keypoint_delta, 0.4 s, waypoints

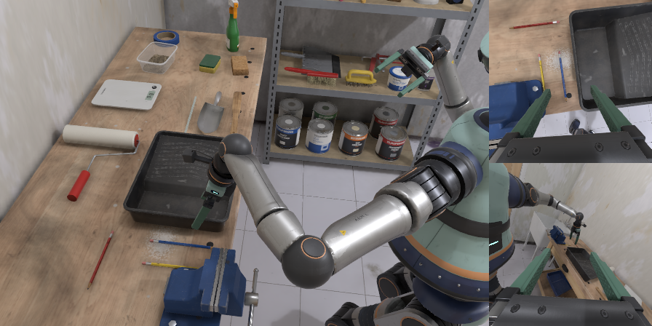R 417 618 1033, -74 12 -66, -64 -42 64, 80. L -76 800 715, -34 93 10, 17 -4 98, 80. Camera 925, 2 67 74, 100 -4 0

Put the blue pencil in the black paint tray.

R500500500 L493512488494506487506498485
